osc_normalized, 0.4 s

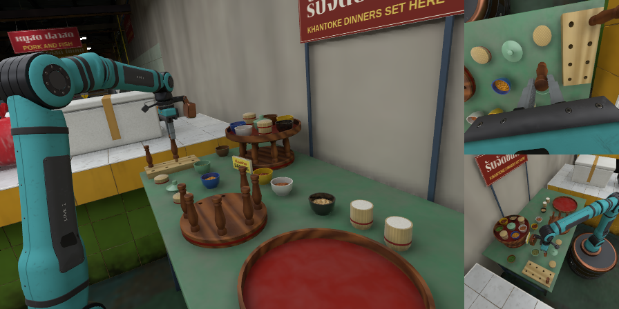R 535 498 199, -1 0 -100, 0 100 0, 25. Base. Camera 233 -664 465, 42 85 -31, 87 -48 -13

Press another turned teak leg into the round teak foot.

[0.082, -0.704, -0.024, 0.000, 0.000, 0.000, 1.00, 0.000, 0.000, 0.000]
